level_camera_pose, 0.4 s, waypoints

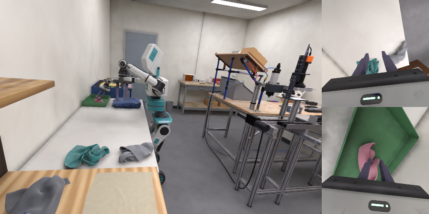R -750 564 2037, -47 88 -8, -76 -45 -47, 32. L -272 323 1194, -1 99 -14, 100 0 -9, 50. Base. Camera 1455, 3 29 96, 100 -9 0
R312641759453588492424455453032 L432581548499599486600500491050 B500500500

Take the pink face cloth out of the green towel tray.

R312642759453588492424455453032
